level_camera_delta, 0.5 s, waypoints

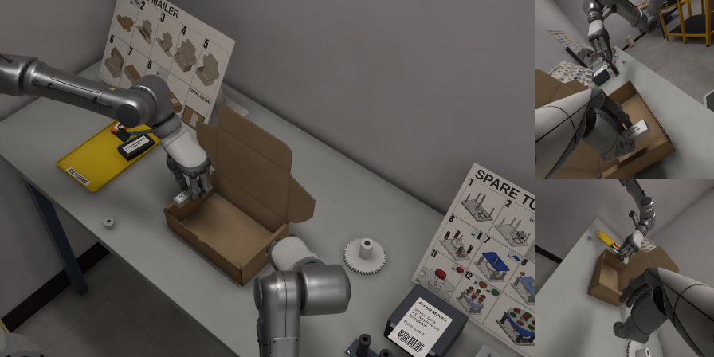R 36 1038 634, 10 96 25, -48 -17 86, 36, tips 14 25 134, 26 76 135, 7 77 135, -11 44 71. L -175 1087 884, 1 100 -2, -77 2 64, 17, tips 15 -32 134, 26 -64 135, 7 -66 135, -11 -46 60. Base. Camera 1202, 0 76 65, 100 0 0

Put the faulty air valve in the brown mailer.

R500499500500500500500t500500500i500500500m500500500r500500500 L614493415500503499485t497484495i499507498m499508497r500500500 B500500500
